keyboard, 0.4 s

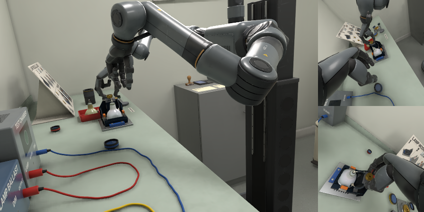R -232 202 1007, 1 100 0, -99 1 -15, 32, tips 16 22 123, 26 71 124, 6 71 124, -13 40 66. L -123 128 776, 0 100 0, 57 0 -82, 31, tips 16 -23 124, 26 -70 125, 6 -71 125, -13 -41 66. Base. Camera 322, -3 26 96, 99 10 0

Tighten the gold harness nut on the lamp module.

R> q40
